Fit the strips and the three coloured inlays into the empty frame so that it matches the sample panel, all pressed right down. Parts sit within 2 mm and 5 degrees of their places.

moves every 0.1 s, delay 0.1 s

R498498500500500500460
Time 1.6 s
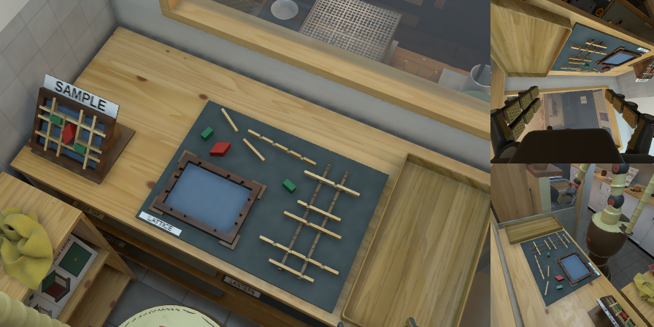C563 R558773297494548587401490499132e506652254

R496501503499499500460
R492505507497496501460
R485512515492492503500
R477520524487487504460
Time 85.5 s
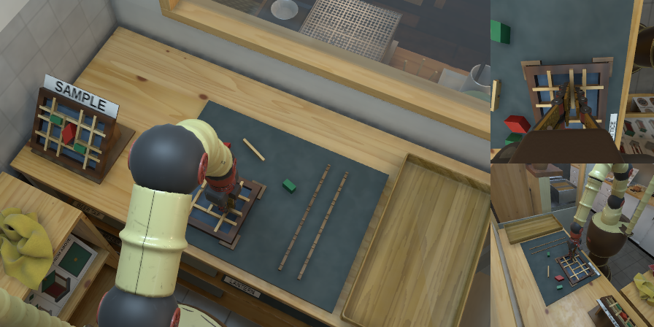C563 R477822384501600503454503411007e465660334

R500492498
R500491498
R500492497
R497495493499500500500
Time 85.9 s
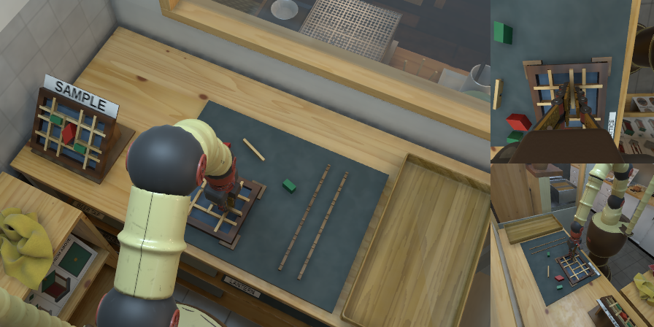C563 R477820384502600503454504411007e464658333

R494498488
R493500485498500501500
R493500485
R496500489499500501500
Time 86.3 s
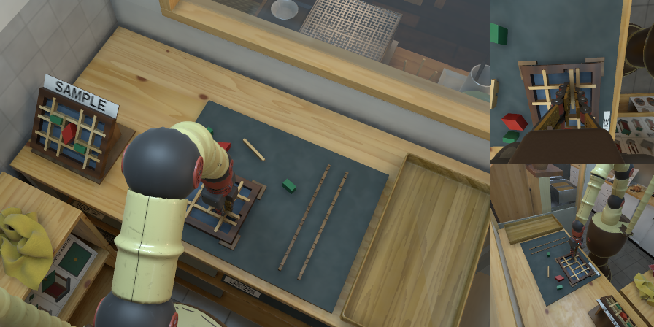C563 R475819380501600502454502411007e463657331

hold
R500498499
hold
hold
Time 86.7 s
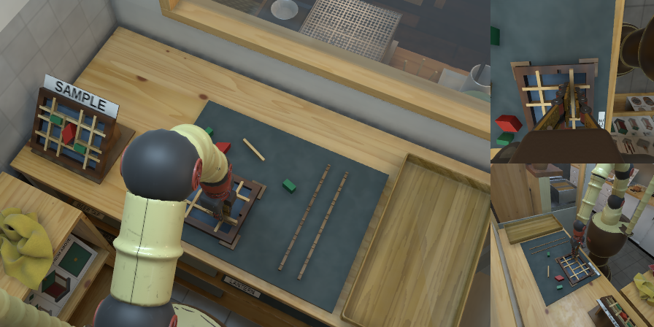C563 R474820378500600501454501411007e463657330

R500501499
R500503499
R500504499
R500503499
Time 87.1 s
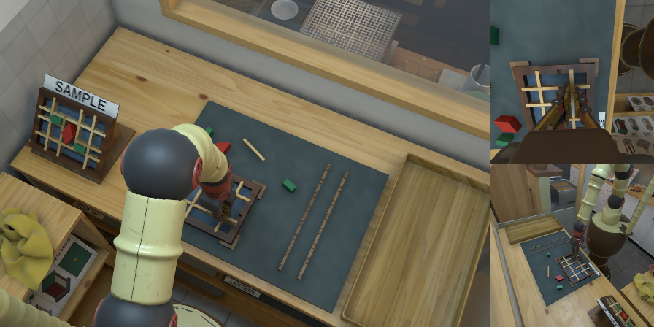C563 R474820378500600500454501411007e463657331

R500503499
R500504499500500500500
R500505499
R500505499
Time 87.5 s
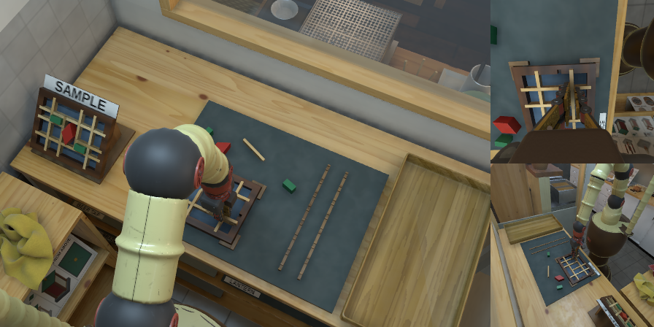C563 R474822378500600501454501411008e464658332

R500499499500500500500
hold
hold
hold
